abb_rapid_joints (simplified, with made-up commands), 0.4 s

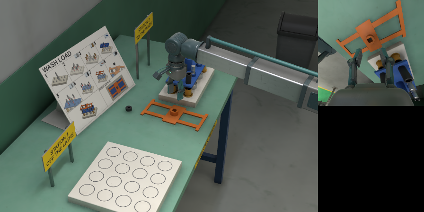R joints 16 93 179 179 0 -93 -71, 835 -225 78, 0 0 -100, 82 -57 0, 48. Torso joints 653. Base. Camera 464 1264 1138, 23 -77 -59, -96 -28 0
MoveAbsJ [16.0,93.0,178.6,178.6,-0.2,-92.8,-71.0], v10, fine, tool0;
g_MoveTo 48.2;
Set_torso [652.5];
Set_base [0.0,0.0,0.0];

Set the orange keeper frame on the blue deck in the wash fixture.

MoveAbsJ [15.6,89.6,177.9,177.9,-0.2,-89.4,-70.6], v150, fine, tool0;
Set_base [0.0,-0.3,0.0];
